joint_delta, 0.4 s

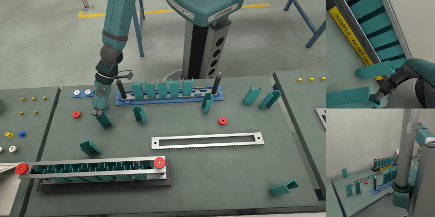R joints -22 53 89 -9 -34, 698 252 127, 35 -22 -91, 66 75 7, 7, tips 15 31 125, 15 62 126, 6 43 74. Torso joints 736. Base. Camera 676 716 773, -26 -43 -86, -82 57 -4

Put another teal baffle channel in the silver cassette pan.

R500516494489500498t500503500i500498500m500500500 B500500500
